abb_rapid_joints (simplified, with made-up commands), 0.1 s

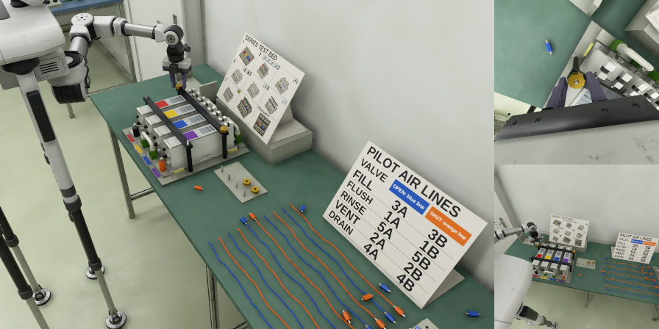R joints -69 102 89 113 79 87 -88, 683 94 153, 0 0 -100, 71 -71 0, 37. Torso joints 687. Base. Camera 53 -1466 1082, 41 65 -64, 85 -53 1
MoveAbsJ [-69.2,101.5,88.8,112.9,78.8,86.6,-88.5], v10, fine, tool0;
g_MoveTo 37.2;
Set_torso [687.4];
Set_base [0.0,0.0,0.0];

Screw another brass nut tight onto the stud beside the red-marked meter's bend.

MoveAbsJ [-69.2,101.5,88.8,112.9,78.9,86.6,-88.3], v10, fine, tool0;
g_MoveTo 0.2;
Set_base [0.1,-0.1,0.0];
